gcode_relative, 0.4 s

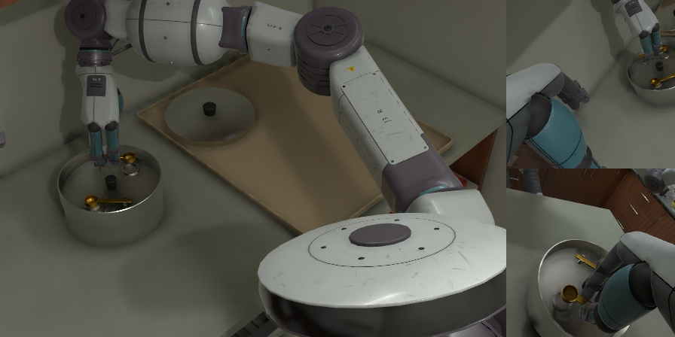R 821 -315 111, 0 0 -100, -52 85 0, 5, tips 21 45 153, 29 71 154, 5 71 154. L 806 6 264, 0 1 -100, -71 70 0, 119, tips 21 14 152, 30 -130 154, 6 -130 154. Base. Camera 23 497 1047, 38 -64 -66, -86 -51 0

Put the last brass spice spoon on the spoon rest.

T1 G91 G1 X-0.2 Y0.9 Z-8.3 A0.0 B0.0 C0.0 S0.0
